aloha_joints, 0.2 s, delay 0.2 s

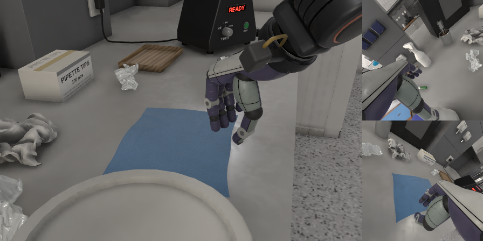R joints 25 114 -41 129 53 -52 87, 384 -487 96, 3 -3 -100, 79 -61 4, 26, tips 15 28 121, 21 68 122, 4 68 122, -12 71 120, -28 72 108. L joints 96 8 -74 88 56 -98 73, 565 -94 227, 0 0 -100, -100 0 0, 93, tips 15 10 122, 21 -103 119, 4 -105 123, -13 -106 119, -28 -102 98. Torso joints 404. Camera 320 -94 326, 28 -83 -48, -95 -31 -2
[1.683, 0.139, -1.291, 1.531, 0.973, -1.704, 1.267, 1.00, 0.015, 0.010, 0.122, 0.021, -0.103, 0.119, 0.004, -0.105, 0.123, -0.013, -0.106, 0.119, -0.028, -0.102, 0.098, 0.439, 1.992, -0.715, 2.247, 0.921, -0.903, 1.513, 0.27, 0.015, 0.028, 0.121, 0.021, 0.068, 0.122, 0.004, 0.068, 0.122, -0.012, 0.071, 0.120, -0.028, 0.072, 0.108, 0.404]

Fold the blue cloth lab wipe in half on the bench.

[1.683, 0.140, -1.291, 1.533, 0.973, -1.704, 1.267, 1.00, 0.015, 0.010, 0.122, 0.021, -0.103, 0.119, 0.004, -0.105, 0.123, -0.013, -0.106, 0.119, -0.028, -0.102, 0.098, 0.372, 1.802, -0.756, 2.227, 0.690, -0.993, 1.633, 0.32, 0.015, 0.025, 0.122, 0.021, 0.070, 0.122, 0.004, 0.071, 0.122, -0.012, 0.071, 0.120, -0.028, 0.073, 0.108, 0.404]
